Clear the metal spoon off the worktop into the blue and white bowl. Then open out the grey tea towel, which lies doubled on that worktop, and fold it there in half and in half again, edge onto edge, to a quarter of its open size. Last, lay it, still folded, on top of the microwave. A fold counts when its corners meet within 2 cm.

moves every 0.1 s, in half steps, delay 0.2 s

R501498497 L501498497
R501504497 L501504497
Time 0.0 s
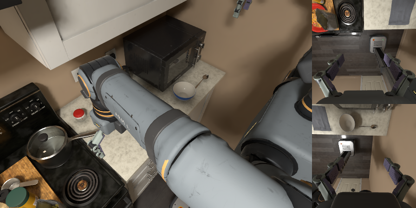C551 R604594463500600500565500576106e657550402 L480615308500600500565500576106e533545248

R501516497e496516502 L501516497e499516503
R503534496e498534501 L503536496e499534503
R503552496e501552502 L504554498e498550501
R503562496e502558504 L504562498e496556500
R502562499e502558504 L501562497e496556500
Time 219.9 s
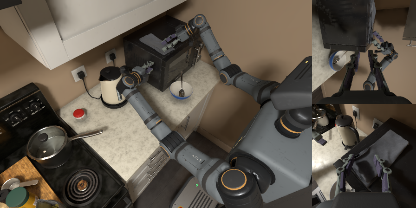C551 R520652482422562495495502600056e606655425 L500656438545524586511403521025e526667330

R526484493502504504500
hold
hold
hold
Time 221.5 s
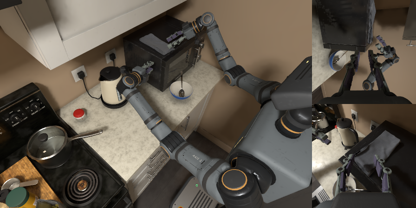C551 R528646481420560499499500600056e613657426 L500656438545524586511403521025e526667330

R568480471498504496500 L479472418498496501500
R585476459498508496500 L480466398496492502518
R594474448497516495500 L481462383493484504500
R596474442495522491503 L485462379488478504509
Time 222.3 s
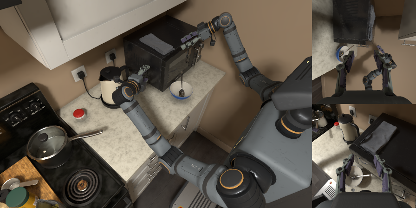C551 R548640471423563508512501599059e637660428 L495648413533530590510405528056e526679318

R532490471 L496488454
hold
L499498494
hold
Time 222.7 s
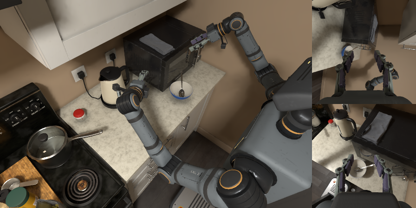C551 R558638464429568518526502597059e653653428 L494644399520537591508407536060e525683312

hold
L502496495500500500500
hold
R502498495
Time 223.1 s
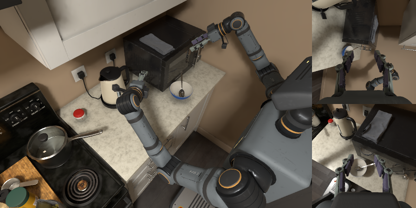C551 R558638464429569517526503597059e654652428 L494644399520537591508407536060e524683311

R501500493
hold
hold
hold
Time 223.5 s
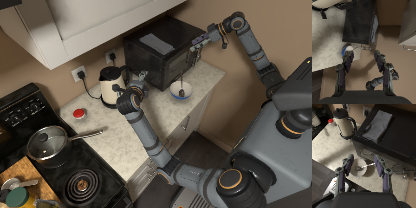C551 R559638463429569517526503597059e654652428 L494644399520537591508407536060e524683311

hold
hold
R501498497
hold
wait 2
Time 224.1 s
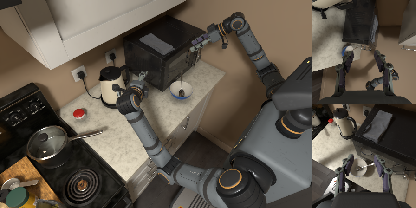C551 R559638463429569517526503597059e654652428 L494644399520537591508407536060e524683311

hold
hold
hold
hold
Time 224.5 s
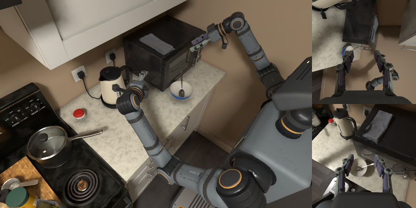C551 R558638463429569517526503597059e654653428 L494644399520537591508407536060e524683311

hold
hold
hold
hold
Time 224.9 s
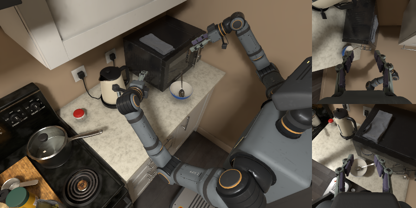C551 R558638463429569517526503597059e654653428 L494644399520537591508407536060e524683311

done
